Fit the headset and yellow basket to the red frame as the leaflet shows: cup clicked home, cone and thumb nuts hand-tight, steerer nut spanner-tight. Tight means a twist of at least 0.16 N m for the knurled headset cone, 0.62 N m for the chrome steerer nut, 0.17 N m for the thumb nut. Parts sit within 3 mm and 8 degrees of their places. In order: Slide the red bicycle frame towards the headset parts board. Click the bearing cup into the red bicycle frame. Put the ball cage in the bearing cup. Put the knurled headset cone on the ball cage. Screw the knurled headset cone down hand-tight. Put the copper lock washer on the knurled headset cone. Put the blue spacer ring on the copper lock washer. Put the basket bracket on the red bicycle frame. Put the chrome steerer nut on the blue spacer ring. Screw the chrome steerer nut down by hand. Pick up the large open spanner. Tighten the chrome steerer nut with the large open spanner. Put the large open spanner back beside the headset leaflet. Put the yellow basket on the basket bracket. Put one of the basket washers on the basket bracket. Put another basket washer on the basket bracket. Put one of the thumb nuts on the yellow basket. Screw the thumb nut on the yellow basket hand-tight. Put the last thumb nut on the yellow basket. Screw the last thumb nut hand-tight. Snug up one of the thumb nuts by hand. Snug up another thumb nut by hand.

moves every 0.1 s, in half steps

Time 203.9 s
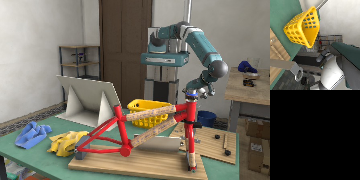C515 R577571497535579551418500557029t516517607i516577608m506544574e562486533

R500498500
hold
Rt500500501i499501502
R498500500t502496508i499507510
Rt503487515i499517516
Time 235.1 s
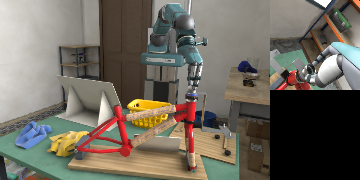C515 R547536419500600500502500400016t516525624i515567625m507545563e541466534

R500508500
R500508500
R500508500
R500508500
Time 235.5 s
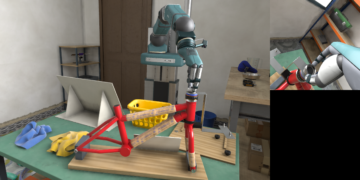C515 R547538419500600500502500400016t516524624i515567625m507545563e541466534

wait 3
Rt500509498i501491498
Rt500503500i500497500
Rt500499500i500501500
Rt500497500i500503500
Rt500495500i500505500
hold
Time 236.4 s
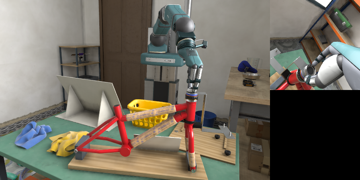C515 R548538419500600500502500400020t515522624i515569625m507545563e541466534

Rt500498500i500504500m500499502
Ri500503500m500499506
hold
Ri500502500m500500506
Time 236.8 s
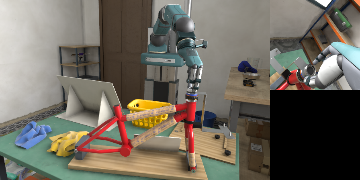C515 R548538419500600500502500400025t515519624i515574625m507544568e541467534

Rt500499500m499500506
hold
R502500502
hold
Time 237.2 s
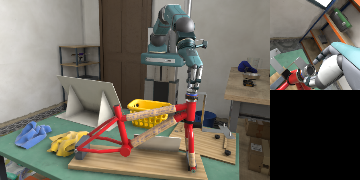C515 R548538419500600500502500400026t515518624i515576625m506544573e541466534

Rm500500501
hold
hold
Rt500505500i500495500
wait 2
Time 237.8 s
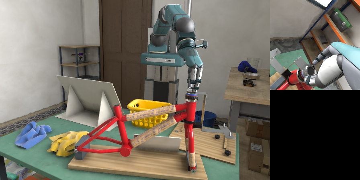C515 R548538419500600500503500400021t515522624i515572625m506543574e541466534

Rt500503500i500495500
Rt500503500i500495500
Rt500498500i500495500
Rt500498500i500495500
Rt500503499i500497499
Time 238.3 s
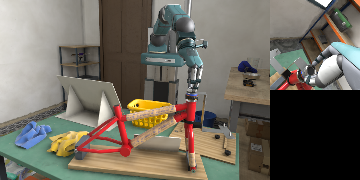C515 R548538419500600500503500400018t515522624i515567625m506543574e541466534

R500500500t501509499i501492498m500500498
Rt501510499i501492498m500500497
Ri501492498
Rt501509498i501491498m500500497
Rm500500497
Rm500500497
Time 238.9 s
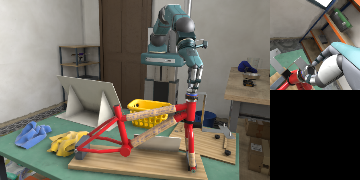C515 R548538419500600500503500400016t515524624i515567625m506544569e541466534

hold
Rm500500497
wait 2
Rm500500497
hold
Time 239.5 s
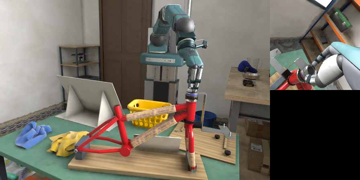C515 R548538419500600500503500400016t515524624i515567625m506544565e541466534

hold
Rm500501498
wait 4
Rt501507498i501493498m500500501
Rt500496500i500504500m500500502
Rt498495500i502505500m500500503
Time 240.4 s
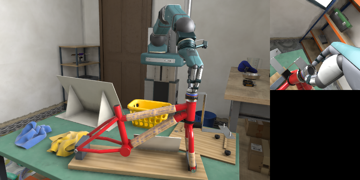C515 R548538419500600500503500400019t515522624i515568625m506545564e541466534

Rt492497500i508503500m500500503
Rt485502500i514498500
Rt482508500i516492500m500500502
Rt488510500i511491500
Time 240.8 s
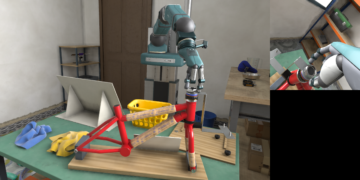C515 R548538419500600500503500400017t499524624i531566625m506545566e541466534

Rt498511500i503490499m500499502
Rt508513500i495487498
Rt511514499i491486496
Rt513509500i492489497m500500501
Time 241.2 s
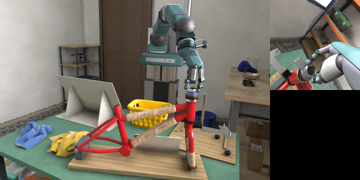C515 R548538419500600500503500400006t498531624i532559625m506544568e541466534

Ri492490496
R500500500t514509499
Rt514510498i492490495
Rt514511497i491490495
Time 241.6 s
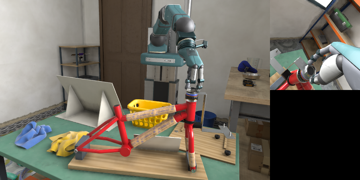C515 R548538419500600500503500400011t503527625i527563626m506544569e541466534

Rt515512496i491489495
Rt514513496i492488496
Rt513514496i495487496
Ri497486496
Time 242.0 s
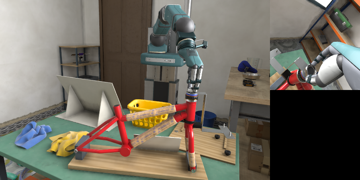C515 R548538419500600500503500400016t514524625i516566625m506544569e541466534

Rt504499500i498501500
Rt502496500i498504500
Rt500495500i499505500
Rt495497499i504503499m500500501
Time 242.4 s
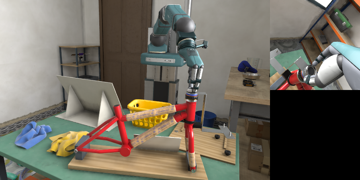C515 R548538419500600500503500400022t516520625i514570626m506544569e541466534

Rt487501500i512499500
Rt482506500i518494500
Rt483509500i515492500
Rt492510499i507491499
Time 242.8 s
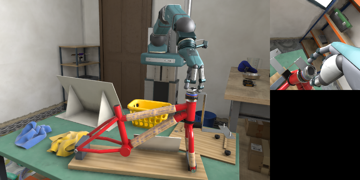C515 R548538419500600500503500400014t497525625i533564625m506544570e541466534

Rt503513499i498488498
Rt511515499i493486497
Rt514510500i493489497
Rt513508500i493490497
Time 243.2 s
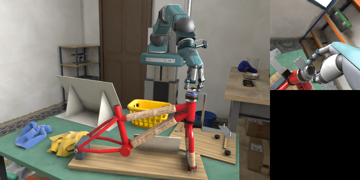C515 R548538419500600500503500400006t499530624i532559625m506544570e541466534

Rt513508499i492490496
Rt513509498i491490496
Rt514510497i491490495
Rt514511497i491490495
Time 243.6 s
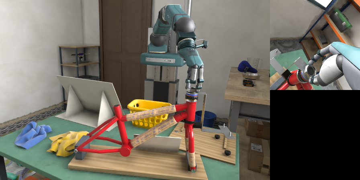C515 R548538419500600500503500400013t505526624i525563626m506544570e541466534

Rt514513496i492489495
Rt513514496i494488496
Rt511515496
Rt505500500i497501500
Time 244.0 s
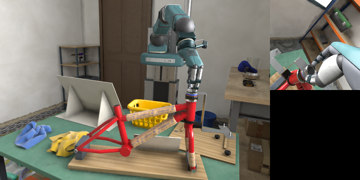C515 R548538419500600500503500400016t515524624i516566625m506544570e541466534

Rt503497500i498503500
Rt502495500i498505500
Rt498496500i501504500
Rt491499500i509501500
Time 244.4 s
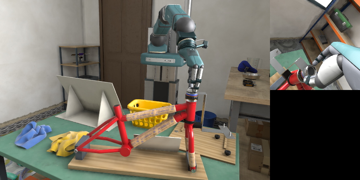C515 R548538419500600500503500400023t515519624i515571625m506544570e541466534

Rt483504500i516496500
Rt481509500i517492500
Rt488510500i510491500
Rt499512499i501489498
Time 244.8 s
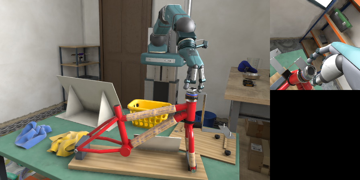C515 R548538419500600500503500400011t496527625i533563626m506544570e541466534

Rt509514499i494486497
Rt512514498i492486496
Rt513509500i493489497
Rt514508499i493490496
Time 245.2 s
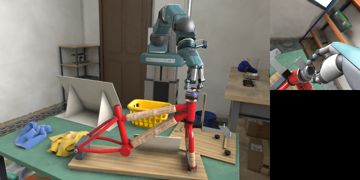C515 R548538419500600500503500400007t499530624i531560625m506544570e541466534

Rt514508499i492490496
Rt514509498i491490496
Rt514511497i491490495
Rt515512496i492489495
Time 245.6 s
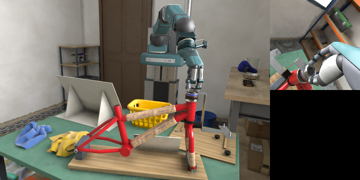C515 R548538419500600500503500400014t506525625i524564626m506544570e541466534

Rt514514496i493488495
Rt513515496i495487496
hold
Rt504499499i498502500
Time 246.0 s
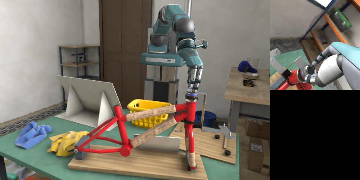C515 R548539419500600500503500400016t516524625i515566625m506544570e541466534

Rt502495499i498505500
Rt500495500i499505500
Rt493497500i505503500
Rt485502500i513498500
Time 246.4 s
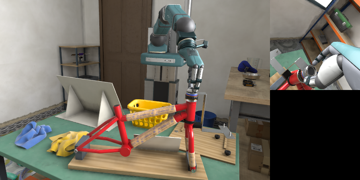C515 R548538419500600500503500400023t513519624i517571625m506544570e541466534

Rt481508500i518493500
Rt485510500i514491500
Rt495511500i505490499
Rt505513500i496488498
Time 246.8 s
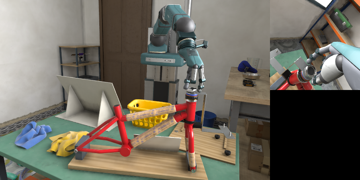C515 R548538419500600500503500400008t496529624i533561625m506544570e541466534

Rt511515499i492486496
R500500500t513509500i493489497
Rt513509499
Rt514508499i493490496
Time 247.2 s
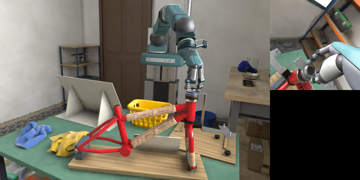C515 R548538419500600500503500400008t500529625i531560626m506544570e541466534

Rt514509498i492490495
Rt514510497i491490495
Rt515511496i491490495
Rt514513496i492489495
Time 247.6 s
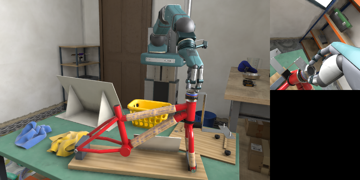C515 R548539419500600500503500400015t508525624i523565625m506544570e541466534

Rt513514496i493488496
Rt511515496
Rt505500500i497501501
Rt502496500i498504500
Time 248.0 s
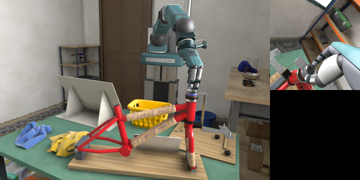C515 R548539419500600500503500400017t516523624i515567626m506544570e541466534

Rt501495500i499505500
Rt497497500i503503500
Rt489500500i511500500
Rt482505500i517495500
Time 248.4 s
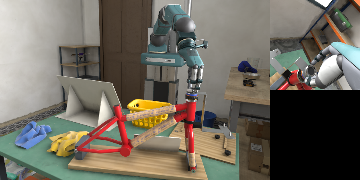C515 R548538419500600500503500400022t510520624i521570626m506544570e541466534

Rt482509500i516492500
Rt490510500i508491500
Rt501512499i499488498
Rt510514499i493486496
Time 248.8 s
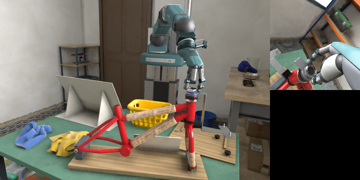C515 R548538419500600500503500400006t497530624i532560625m506544570e541466534

Rt512514498i492486495
Rt513509500i493490497
Rt513508499i492490496
Rt514508499i492490496
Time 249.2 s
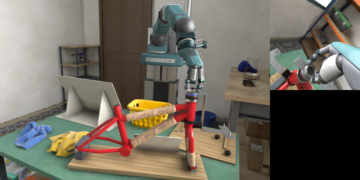C515 R548538419500600500503500400009t501529625i530561626m506544570e541466534

Rt514509497i491490495
Rt515511497i492490495
Rt515512496i492489495
Rt513514496i493488496
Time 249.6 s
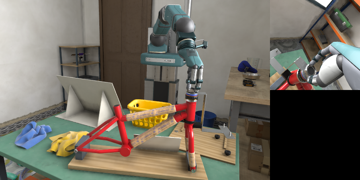C515 R548539419500600500503500400015t510524624i521565625m506544570e541467534

Rt512515496
hold
Rt504498500i498503500
Rt502495500i498505500
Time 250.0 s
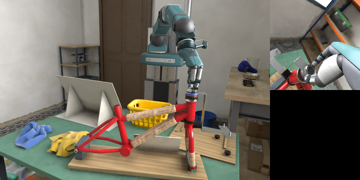C515 R548539419500600500503500400018t516523624i515567625m506544570e541466534

Rt499495500i500505500
Rt492498500i507502500
Rt484503500i515497500
Rt481508500i518492500
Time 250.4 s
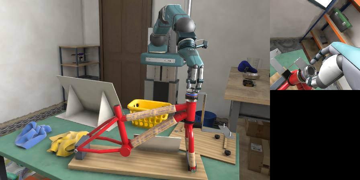C515 R548538419500600500503500400021t506521625i525569626m506544570e541466534

Rt486510500i512491500
Rt497511500i503490499
Rt507514499i495487497
Rt512515498i492486496
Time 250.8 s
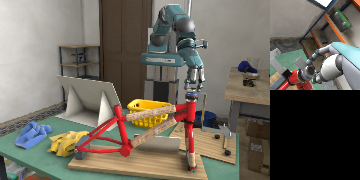C515 R548538419500600500503500400005t498531625i532559625m506544570e541466534

R500500500t513509500i493489497
Rt513508499i492490496
Rt514508499i492491496
Rt514509498i491491496
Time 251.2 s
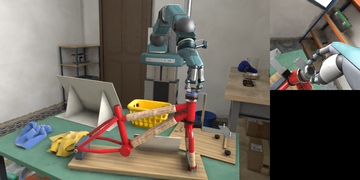C515 R548538419500600500503500400010t502528625i529561625m506544570e541466534

Rt514511497i491490495
Rt514512496i491490495
Rt514513496i493488495
Ri495487496
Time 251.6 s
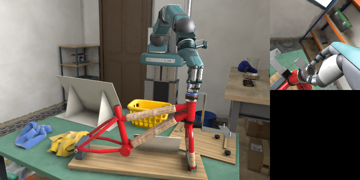C515 R548539419500600500503500400016t512524624i518565625m506544570e541466534

Rt510515496
Rt504499499i497502500
Rt502496499i498505500
Rt501495500i499505500
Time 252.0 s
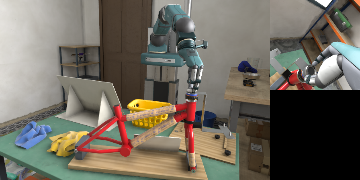C515 R548539419500600500503500400020t516521624i515569625m506544570e541466534

Rt495497500i504503500
Rt487501500i512499500
Rt481506500i517494500
Rt483509500i515492500
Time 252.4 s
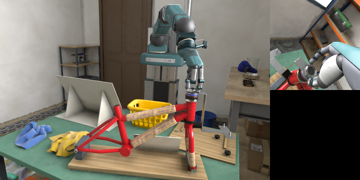C515 R548538419500600500503500400018t501522624i529568626m506544570e541466534

Rt493510500i507491499
Rt503513500i498488498
Rt511515499i493485496
Rt513510500i492489497
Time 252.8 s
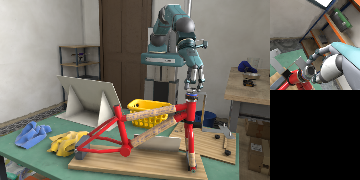C515 R548538419500600500503500400005t498531624i532559625m506544570e541466534

hold
Rt513508499i492490496
Rt513509498i492490496
Rt514510497i492490495
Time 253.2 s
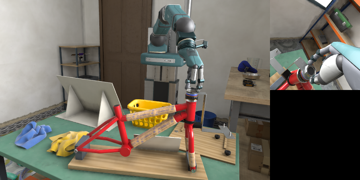C515 R548538419500600500503500400011t503527625i527562626m506544570e541466534

Rt515511496i492490495
Rt514513496i493489495
Rt513514496i494488496
Rt511515496i496487496
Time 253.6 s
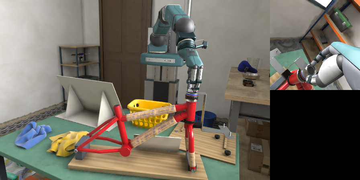C515 R548539419500600500503500400016t513524624i518566625m506544570e541466534

Rt505500500i496501501
Rt503497499i497503500
Rt502495500i498505500
R500500500t498496500i501504500
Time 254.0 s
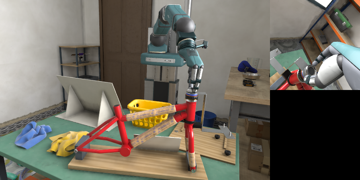C515 R548538419500600500503500400021t517521624i514570625m506544570e541466534

Rt490499500i509501500
Rt483504500i516496500
Rt481509500i517492500
Rt488510500i510491500
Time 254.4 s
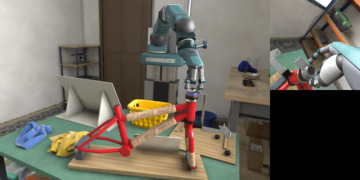C515 R548539419500600500503500400016t498524625i532566626m506544570e541466534

Rt499512500i501489499
Rt509514499i494486497
Rt512514499i492486496
Rt513509499i493489496
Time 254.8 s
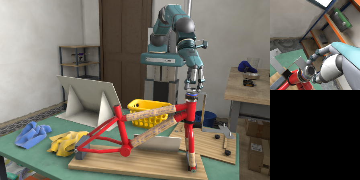C515 R548539419500600500503500400006t498531624i531560626m506544570e541466534

Rt514508499i493490496
Rt514508499i492490496
Rt514510498i491490495
Rt514511497i491490495
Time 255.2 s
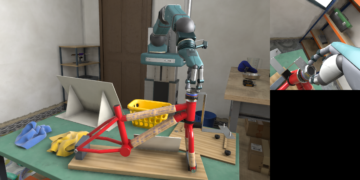C515 R548539419500600500503500400012t504526625i526563626m506544570e541467534

Rt514512496i492489495
Rt514513496i493488496
Rt512515496i495487496
Rt510515496
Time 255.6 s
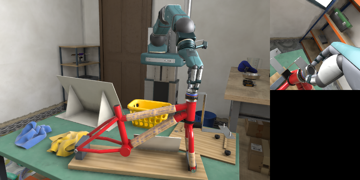C515 R548539419500600500503500400016t514524624i516566625m506544570e541467534

Rt504499500i498502500
Rt502495500i499505500
Rt500495500
Rt494497500i506503500
